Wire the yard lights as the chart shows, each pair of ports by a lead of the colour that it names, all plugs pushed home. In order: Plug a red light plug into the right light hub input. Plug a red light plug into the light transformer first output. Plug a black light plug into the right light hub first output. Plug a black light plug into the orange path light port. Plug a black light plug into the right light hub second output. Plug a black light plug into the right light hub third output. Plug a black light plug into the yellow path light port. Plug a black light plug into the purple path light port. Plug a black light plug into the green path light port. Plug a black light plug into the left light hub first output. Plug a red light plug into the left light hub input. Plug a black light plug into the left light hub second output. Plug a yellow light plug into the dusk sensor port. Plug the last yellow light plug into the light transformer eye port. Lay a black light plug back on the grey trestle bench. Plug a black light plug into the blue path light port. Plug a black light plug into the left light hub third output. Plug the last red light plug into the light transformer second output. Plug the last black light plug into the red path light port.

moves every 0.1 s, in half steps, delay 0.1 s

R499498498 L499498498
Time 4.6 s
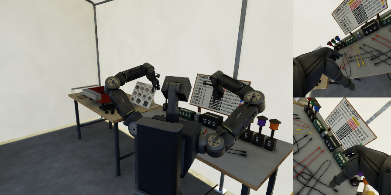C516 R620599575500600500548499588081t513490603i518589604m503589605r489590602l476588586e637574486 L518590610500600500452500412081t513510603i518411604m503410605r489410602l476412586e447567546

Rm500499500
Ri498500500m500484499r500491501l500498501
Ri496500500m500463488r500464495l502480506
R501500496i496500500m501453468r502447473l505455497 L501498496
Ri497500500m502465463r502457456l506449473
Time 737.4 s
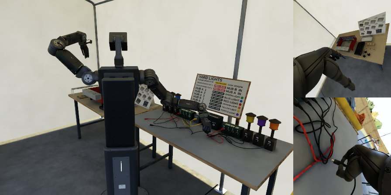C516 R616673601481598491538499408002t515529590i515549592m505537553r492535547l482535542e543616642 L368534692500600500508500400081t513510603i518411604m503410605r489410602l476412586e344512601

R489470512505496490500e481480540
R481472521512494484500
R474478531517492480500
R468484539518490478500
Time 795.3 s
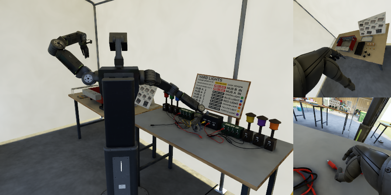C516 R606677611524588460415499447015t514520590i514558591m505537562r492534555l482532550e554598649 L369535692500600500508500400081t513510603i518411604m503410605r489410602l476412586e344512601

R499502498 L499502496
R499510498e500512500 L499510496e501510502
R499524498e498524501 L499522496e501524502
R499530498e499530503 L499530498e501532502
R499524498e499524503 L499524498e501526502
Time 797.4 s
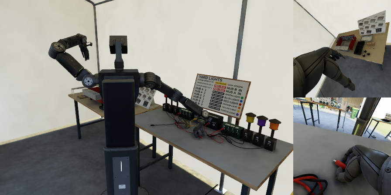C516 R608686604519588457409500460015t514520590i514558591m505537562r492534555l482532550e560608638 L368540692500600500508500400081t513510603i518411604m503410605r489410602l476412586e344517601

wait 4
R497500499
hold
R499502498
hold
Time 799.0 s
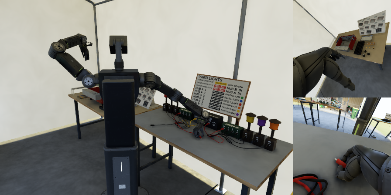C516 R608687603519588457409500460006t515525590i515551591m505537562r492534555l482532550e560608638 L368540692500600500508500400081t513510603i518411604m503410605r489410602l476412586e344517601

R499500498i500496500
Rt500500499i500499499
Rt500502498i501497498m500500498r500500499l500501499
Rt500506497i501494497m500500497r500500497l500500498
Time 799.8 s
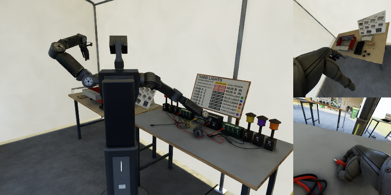C516 R608687604519588457409500460003t514527590i515549592m505537558r492534552l483533547e560608638 L369540692500600500508500400081t513510603i518411604m503410605r489410602l476412586e344517601

Rt501503499r500500498l500500498
Rm500500498r500500498
hold
hold
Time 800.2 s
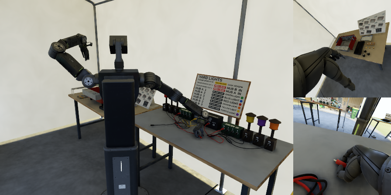C516 R608687604519588457409500460003t515527590i516548592m505537556r492534550l483533545e560608638 L369540692500600500508500400081t513510603i518411604m503410605r489410602l476412586e344517601

R498490501
R498478501
R497464499
R501456497500498500500
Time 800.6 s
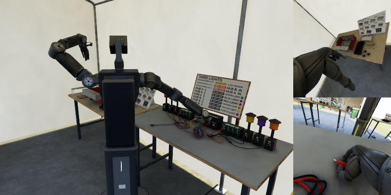C516 R608685604519588457409500459003t515527590i516548592m505537555r492534550l483533545e560607639 L369540692500600500508500400081t513510603i518411604m503410605r489410602l476412586e344517601

R515452493500490500500
R528454489497480499500
R538462486497472499500
R540472487497468499500m500501499r500501499l500501499
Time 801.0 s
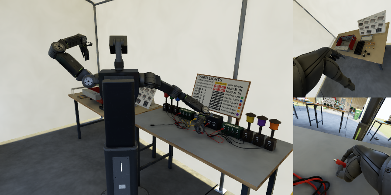C516 R611677603522588458412500453003t515527590i516548592m505537555r492534550l483533545e559602644 L368540692500600500508500400081t513510603i518411604m503410605r489410602l476412586e344517601

R537480492497468499500i500497498
R533484498497466499500
R526486502497466499500r500501499l500501500
R521488506497466499500
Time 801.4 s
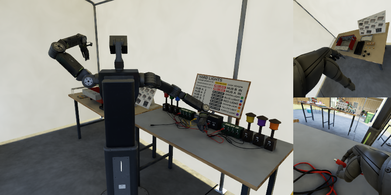C516 R618673602531588463424499435004t515527590i515549591m505538555r492535549l482534544e557601647 L369540692500600500508500400081t513510603i518411604m503410605r489410602l476412586e344517601

R516488510499468498500
R514490512499468498500
R514490510499468498500
R514490510499468498500
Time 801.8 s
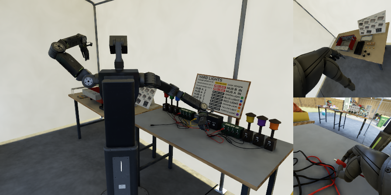C516 R621672604538587469437499423004t515527590i515549591m505538555r492535548l482535544e555600650 L368540692500600500508500400081t513510603i518411604m503410605r489410602l476412586e344517601

R513492508499468498500
R513494508499468498500
R511494509500466500500
R513494508500466500500
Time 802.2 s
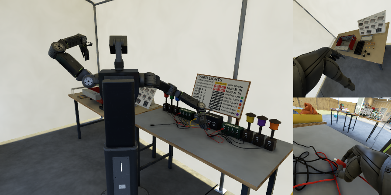C516 R624670607544587478456500410004t515527590i515549591m505538555r492535548l482535544e550599655 L368540692500600500508500400081t513510603i518411604m503410605r489410602l476412586e344517601

R513496507499468498500
R513496507499468498500
R511498507499468498500
R511498507499468498500
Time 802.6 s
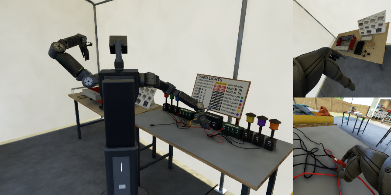C516 R626670609548587486472500404004t515527590i515548591m505538555r492535548l482535544e548598657 L368540692500600500508500400081t513510603i518411604m503410605r489410602l476412586e344517601

R510498505499468498500
R511498507499468498500
R509498510499468498500
R506500513499468498500
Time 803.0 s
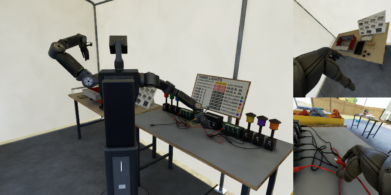C516 R628670610550586495491499400004t515527590i515548591m505538555r492535548l482535544e547596659 L368540692500600500508500400081t513510603i518411604m503410605r489410602l476412586e344517601

R505500515499468498500
R505500515501466496500
R503500516501468496500
R501500516501468496500
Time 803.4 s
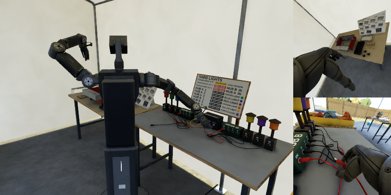C516 R629670614552585505511499401004t515527590i515548591m505538555r492535548l482535544e547592660 L368540692500600500508500400081t513510603i518411604m503410605r489410602l476412586e344517601

R502502518501468497500
R500502519501468497500
R500504521501468497500
R498504521501468497500
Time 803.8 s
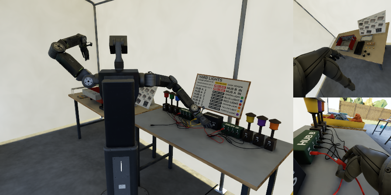C516 R629670618551584515530499405004t515527590i515548591m505538555r492535548l482535544e551585660 L368540692500600500508500400081t513510603i518411604m503410605r489410602l476412586e344517601

R500506519503470497500
R499506517503474497500
R498504513503480497500
R497504509501486497500
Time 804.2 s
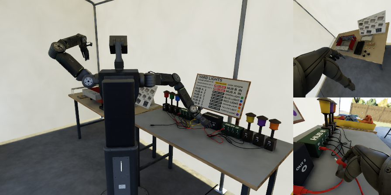C516 R629672622550583525546499411004t515527590i515548591m505538555r492535548l482535544e557580656 L369540692500600500508500400081t513510603i518411604m503410605r489410602l476412586e344517601

hold
R498500501
hold
hold
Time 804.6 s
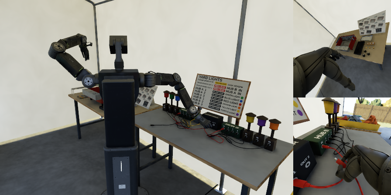C516 R629672623549583527550499413004t515527590i515548591m505538555r492535548l482535544e558579655 L368540692500600500508500400081t513510603i518411604m503410605r489410602l476412586e344517601

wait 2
Re492508507
Re478522515
Re464536524
Re460540525
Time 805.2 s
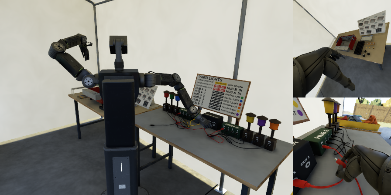C516 R629672623549583527550499413004t515527590i515548591m505538555r492535548l482535544e555582657 L369539692500600500508500400081t513510603i518411604m503410605r489410602l476412586e344517601

Re460542521
R499498498500500500500e464538518
Re464538513
Re466538511
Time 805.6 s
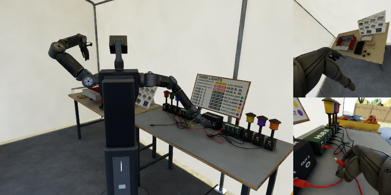C516 R629672623549583527550499413004t515527590i515548591m505538555r492535548l482535544e550587660 L368540692500600500508500400081t513510603i518411604m503410605r489410602l476412586e344517601

Re471532509
hold
hold
hold
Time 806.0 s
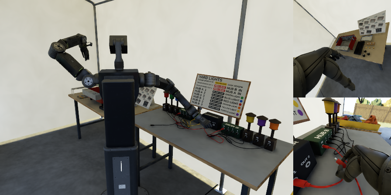C516 R629672623549583527550499413004t515527590i515548591m505538555r492535548l482535544e546592661 L368540692500600500508500400081t513510603i518411604m503410605r489410602l476412586e344517601

hold
R499500496501498502500
R499500496501496504500
R499500498502494508500
R500498500504492511500
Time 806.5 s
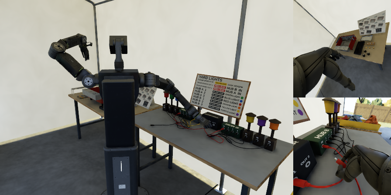C516 R629672623548583528551500414004t515527590i515548591m505538555r492535548l482535544e546592661 L368540692500600500508500400081t513510603i518411604m503410605r489410602l476412586e344517601

R499498503505488515500
R499500503505486517500
R499500504504484518500
R501500504504484518500
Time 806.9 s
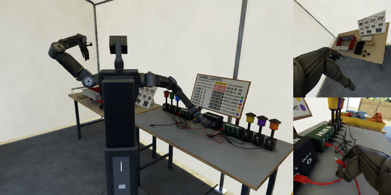C516 R629672623539586533556506417004t515527590i515548591m505538555r492535548l482535544e551586659 L368540692500600500508500400081t513510603i518411604m503410605r489410602l476412586e344517601

R502500506504484518500
R503502503504484518500
R504502505504484520500
R506502506502484520500
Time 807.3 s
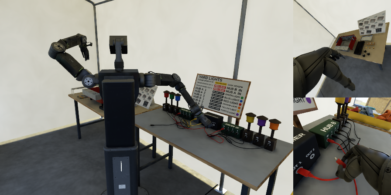C516 R629673625525589538563515424004t515527590i515548591m505538555r492535548l482535544e560578653 L368540692500600500508500400081t513510603i518411604m503410605r489410602l476412586e344517601

R507502508502484518500
R507502510502484518500
R510504512501484516500
R513506515502484518500
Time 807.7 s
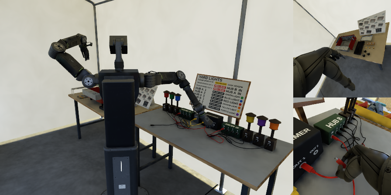C516 R629674626512591540567522429004t515527590i515548591m505538555r492535548l482535544e566572647 L369540692500600500508500400081t513510603i518411604m503410605r489410602l476412586e344517601

R521506519502486514500
R529504520501488510500t500504499i501496498l500500499
R530506522502492506500t500505498i501495497m500500499r499501499
R526510523t500506498i501494497
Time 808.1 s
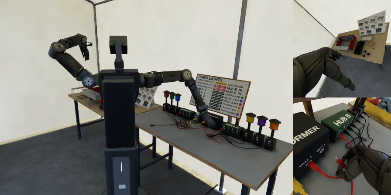C516 R633675630501591541571528435004t515527590i515548591m505538555r492535548l482535544e576566631 L369540692500600500508500400081t513510603i518411604m503410605r489410602l476412586e344517601

R519510521t500507497m500500499e519524429
R514506517t500508497i501493497m500500499
R507502510r500500499
Rt500509496i501492496l500501499
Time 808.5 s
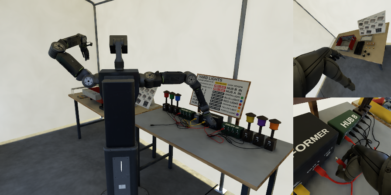C516 R637677634498591541571530437003t515527590i515548591m505538553r491536548l482535543e581569615 L369539692500600500508500400081t513510603i518411604m503410605r489410602l476412586e344516601

Rt500507497i501493497
Rt500505498i501496498
Rt500504499r500500501l500500501
Rm500500501l501499501
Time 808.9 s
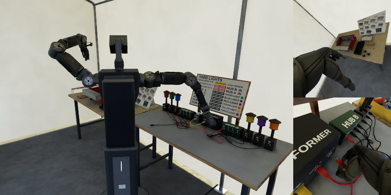C516 R637677634499591541571530437003t515527590i515548591m505538553r491536547l482536543e581569615 L369540692500600500508500400081t513510603i518411604m503410605r489410602l476412586e344516601

R499498498
Rr500500501
hold
hold
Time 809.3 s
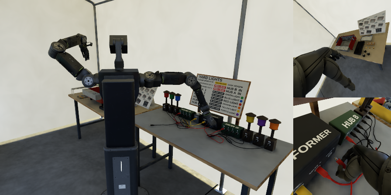C516 R637677634499591541571530437004t515527591i516548591m505538554r491536548l482535544e581569615 L369540692500600500508500400081t513510603i518411604m503410605r489410602l476412586e344516601

hold
hold
R497496499
hold
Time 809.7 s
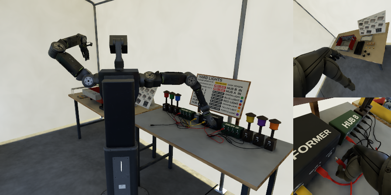C516 R637677634499591541571530437004t515527591i516548591m505538554r491536549l482535544e581569615 L369540692500600500508500400081t513510603i518411604m503410605r489410602l476412586e344516601

hold
Rt500505498i500497499m500500501l500500501
hold
hold
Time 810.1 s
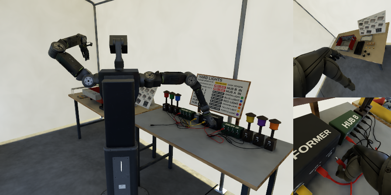C516 R637677634499591541571530437004t515527591i516548591m505538554r491536549l482535544e581569615 L369540692500600500508500400081t513510603i518411604m503410605r489410602l476412586e344516601

hold
hold
hold
hold
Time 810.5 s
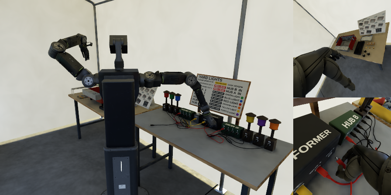C516 R637677635499591541571530437004t515527591i515548592m505538555r491536549l482535544e581569615 L369540692500600500508500400081t513510603i518411604m503410605r489410602l476412586e344516601

hold
hold
hold
hold
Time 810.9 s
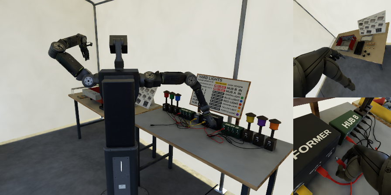C516 R637677635499591541571530437004t515527591i515548592m505538555r491536549l482535544e581569615 L369540692500600500508500400081t513510603i518411604m503410605r489410602l476412586e344516601

hold
hold
hold
hold
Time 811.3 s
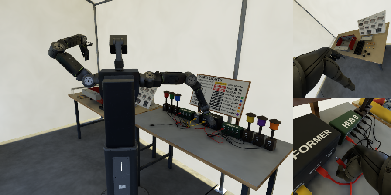C516 R637677635499591541571530437004t515527591i515548592m505538555r491536549l482535544e581569615 L369540692500600500508500400081t513510603i518411604m503410605r489410602l476412586e344516601

hold
hold
hold
hold
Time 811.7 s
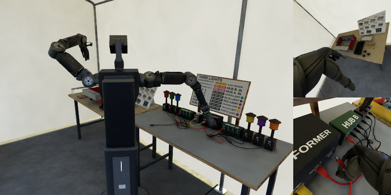C516 R637677635499591541571530437004t515527591i515548592m505538555r491536549l482535544e581569615 L369540692500600500508500400081t513510603i518411604m503410605r489410602l476412586e344516601

hold
hold
hold
hold
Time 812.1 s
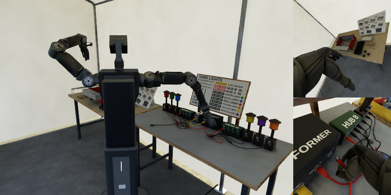C516 R637677635499591541571530437004t515527591i515548592m505538555r491536549l482535544e581569615 L369540692500600500508500400081t513510603i518411604m503410605r489410602l476412586e344516601

hold
hold
hold
hold
hold
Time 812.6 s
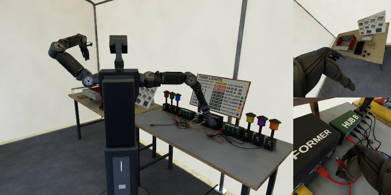C516 R637677635499591541571530437004t515527591i515549592m505538555r491536549l482535544e581569615 L369540692500600500508500400081t513510603i518411604m503410605r489410602l476412586e344516601

hold
hold
R500504500
R503508503
R508512504
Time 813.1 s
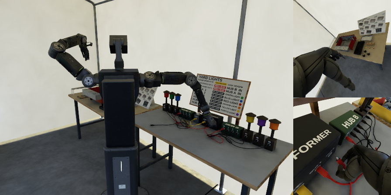C516 R637677635499591541571530437004t515527591i515549592m505538555r491536549l482535544e581569615 L369540692500600500508500400081t513510603i518411604m503410605r489410602l476412586e344516601

R510512505
R510510505
R511506507i501496498
hold
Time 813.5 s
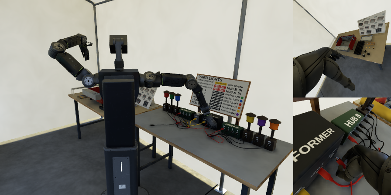C516 R639679636499591541571530437004t515527591i515549592m505538555r491536549l482535544e581574609 L369540692500600500508500400081t513510603i518411604m503410605r489410602l476412586e344516601

hold
hold
R499498498
hold
hold
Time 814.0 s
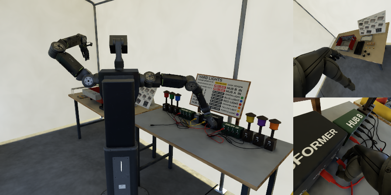C516 R640680637499591541571530437004t515527591i516549592m505538555r491536549l482535544e581576608 L369540692500600500508500400081t513510603i518411604m503410605r489410602l476412586e344516601

hold
R500496500
R501496502
hold
R500496500
R502498499
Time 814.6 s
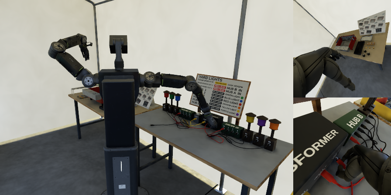C516 R640679637499591541571530437004t515527591i516549592m505538555r491536549l482535544e581576608 L369540692500600500508500400081t513510603i518411604m503410605r489410602l476412586e344516601

R503498501
R503498501
hold
R502496499
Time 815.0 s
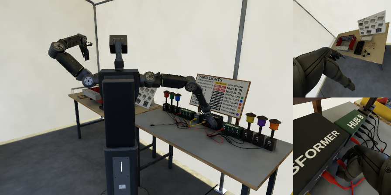C516 R641679638499591541571530437003t515527591i516548592m505538555r491536549l482535544e581577608 L369540692500600500508500400081t513510603i518411604m503410605r489410602l476412586e344516601

R503496501
hold
hold
R499498498t501506497i501494497m500500499r500500499l500500499
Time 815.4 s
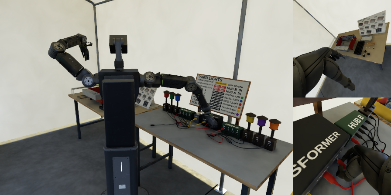C516 R641679638499591541571530437003t514527591i516548592m505538555r491536549l482535544e581577607 L368540692500600500508500400081t513510603i518411604m503410605r489410602l476412586e344516601

Rt501507497
hold
Rm500500499r500500499
Rl500501499
hold
Ri501493497
R499496498t501508496i501493496
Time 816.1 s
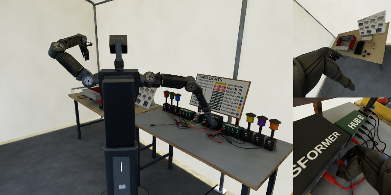C516 R641679638499591541571530437003t514527591i516548592m505538553r491536547l481535543e581577608 L369540692500600500508500400081t513510603i518411604m503410605r489410602l476412586e344516601

R499494498t502509496i502492496
R501492497
R501492497i501492495
R501492497
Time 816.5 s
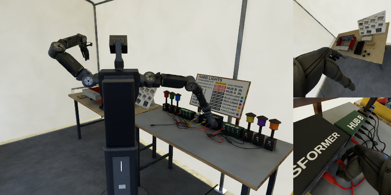C516 R641679638499591541571530437003t515528590i517548592m505538553r491536547l481535543e581577608 L369540692500600500508500400081t513510603i518411604m503410605r489410602l476412586e344516601

R501492497
R501492497
R504492499
R504494501
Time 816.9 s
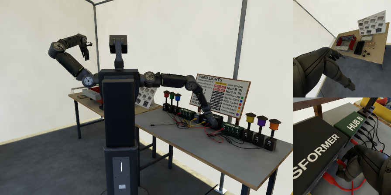C516 R641678638499591541571530437003t515527590i515548592m505538553r491536547l481535543e581576609 L369540692500600500508500400081t513510603i518411604m503410605r489410602l476412586e344516601

R505496503
hold
R503496503
R505496503
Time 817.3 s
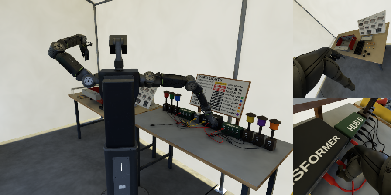C516 R642677638499591541571530437002t515528590i515548591m505538553r491536547l481535543e581576608 L368540692500600500508500400081t513510603i518411604m503410605r489410602l476412586e344516601

R505498503
R499500498
hold
hold
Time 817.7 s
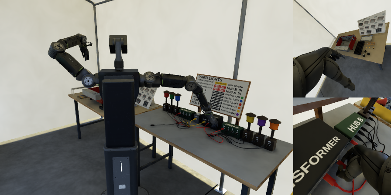C516 R642677638499591541571530437002t515528590i515548591m505538553r491536547l481535543e581576608 L368540692500600500508500400081t513510603i518411604m503410605r489410602l476412586e344516601

R497498499
hold
hold
hold
